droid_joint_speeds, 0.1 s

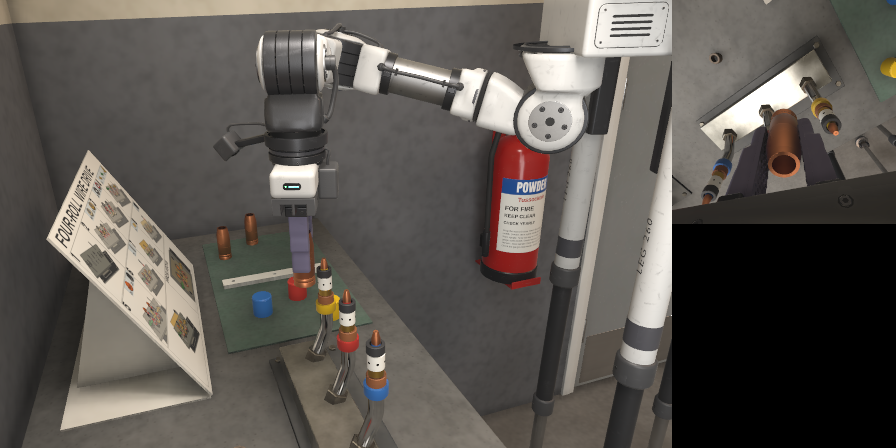R joints 18 103 -82 108 -76 94 92, 610 285 213, 1 0 -100, 0 -100 0, 26. Torso joints 663. Base. Camera 534 868 494, 5 -92 -38, -100 -5 -3

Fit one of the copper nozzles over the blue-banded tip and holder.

[-0.49, 0.18, 0.06, -0.18, 0.17, 0.05, 0.34, 0.83, 0.000, 0.000, 0.000, 0.00]
